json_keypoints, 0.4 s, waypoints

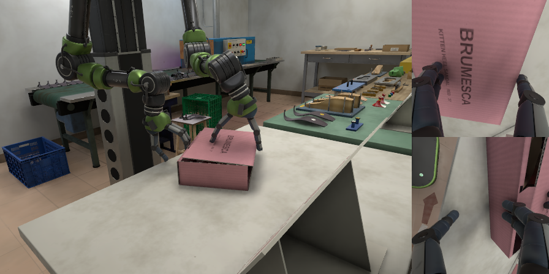R 319 -171 848, 46 19 -87, 80 33 50, 78, tips 0 -48 146, 12 46 147, -12 47 147. L 504 -88 891, -14 -6 -99, 91 38 -15, 126, tips 0 75 146, 12 -74 146, -12 -74 146. Base. Camera 924 -817 1213, -56 76 -34, 81 58 -4
{"right": {"points": [263.0, -193.7, 951.5, 279.5, -187.0, 823.1, 357.7, -155.0, 872.0], "thumb": [0.0, -48.2, 145.8], "index": [11.5, 46.4, 146.9], "middle": [-11.5, 46.7, 146.6]}, "left": {"points": [521.6, -81.5, 1009.2, 571.1, -60.9, 879.3, 437.6, -115.8, 901.9], "thumb": [0.0, 75.4, 145.7], "index": [11.5, -74.1, 146.1], "middle": [-11.5, -74.3, 146.5]}, "base": [0.0, 0.0, 0.000]}

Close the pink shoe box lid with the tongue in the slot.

{"right": {"points": [263.4, -192.2, 952.0, 279.7, -185.6, 823.6, 358.2, -153.5, 872.5], "thumb": [0.0, -47.9, 145.8], "index": [11.5, 46.7, 146.9], "middle": [-11.5, 47.6, 146.5]}, "left": {"points": [514.3, -83.8, 1008.6, 564.1, -62.6, 879.0, 430.8, -117.5, 900.8], "thumb": [0.0, 72.8, 146.9], "middle": [-11.5, -73.7, 146.4]}}
